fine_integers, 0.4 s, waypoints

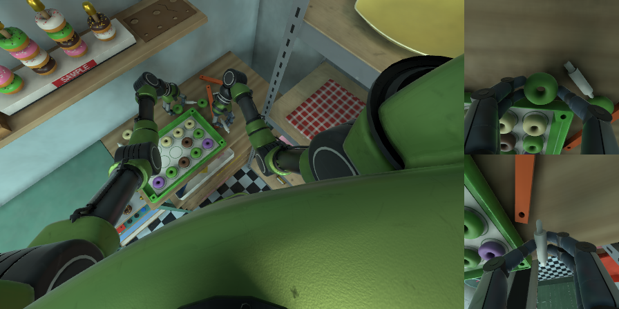R 503 -149 48, -20 1 -98, 11 -99 -4, 11, tips 0 -15 144, 12 13 146, -12 14 146. L 685 39 37, -1 1 -100, 34 -94 -1, 46, tips 0 31 145, 12 -31 146, -12 -32 146. Base. Camera 86 -21 848, 30 -12 -94, -37 -93 0
50323,-14915,4817,-30964,-1742,3092,1121,0,-1492,14402,1152,1319,14622,-1151,1361,14605,68478,3875,3714,-30853,-5437,190,4575,0,3124,14505,1152,-3121,14647,-1152,-3200,14636,0,0,0

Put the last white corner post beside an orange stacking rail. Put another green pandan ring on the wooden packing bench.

50568,-15580,2053,-31202,-1374,3399,0,0,808,13302,1151,-1082,13422,-1152,-714,13631,68523,3876,1807,-30889,-5446,102,2997,0,1891,14184,1151,-2244,14458,-1151,-2118,14440,-2,30,-7
